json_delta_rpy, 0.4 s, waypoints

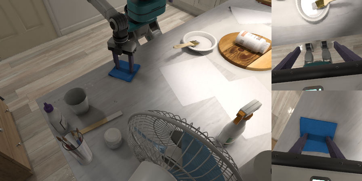R 459 -507 16, 0 0 -100, 89 46 0, 70. L 370 -40 223, 0 0 -100, 0 -100 0, 128. Camera 1054 -862 658, -52 37 -77, 61 79 -4

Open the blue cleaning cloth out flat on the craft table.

{"right": {"position": {"x": -44.7, "y": 95.0, "z": 5.5}, "rotation": {"roll": 0.3, "pitch": 0.3, "yaw": -27.5}}, "left": {"position": {"x": 0.4, "y": -0.5, "z": -0.2}}}
